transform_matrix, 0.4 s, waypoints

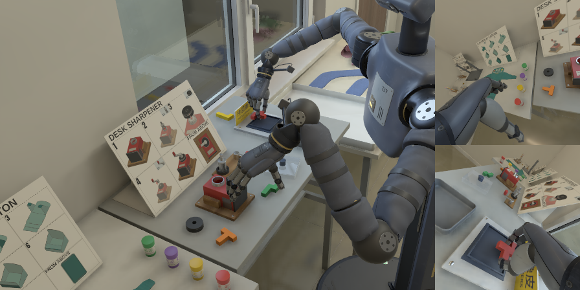R 391 -477 903, 1 2 -100, 62 78 3, 18, tips 15 23 124, 16 68 125, 6 45 63, -10 43 56, -22 42 51. L 513 261 1130, 0 0 -100, -100 0 0, 96, tips 15 12 123, 21 -106 124, 4 -106 125, -13 -107 122, -28 -104 102. Base. Camera 615 1111 1832, -2 -83 -55, -99 8 -8
right matrix: -0.783 0.622 0.014 0.391 0.622 0.783 0.024 -0.477 0.004 0.027 -1.000 0.903; gripper: 0.018; thumb: 0.015 0.023 0.124; index: 0.016 0.068 0.125; middle: 0.006 0.045 0.063; ring: -0.010 0.043 0.056; little: -0.022 0.042 0.051
left matrix: 0.002 -1.000 -0.002 0.513 -1.000 -0.002 0.000 0.261 0.000 0.002 -1.000 1.130; gripper: 0.096; thumb: 0.015 0.012 0.123; index: 0.021 -0.106 0.124; middle: 0.004 -0.106 0.125; ring: -0.013 -0.107 0.122; little: -0.028 -0.104 0.102
base: 0.000 0.000 0.000

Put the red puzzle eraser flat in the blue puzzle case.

right matrix: -0.777 0.629 0.030 0.388 0.629 0.777 0.013 -0.474 -0.015 0.028 -0.999 0.902; gripper: 0.003; thumb: 0.016 0.036 0.121; index: 0.016 0.055 0.122; ring: -0.011 0.043 0.056; little: -0.021 0.042 0.051
left matrix: 0.003 -1.000 -0.002 0.513 -1.000 -0.003 0.000 0.261 0.000 0.002 -1.000 1.130
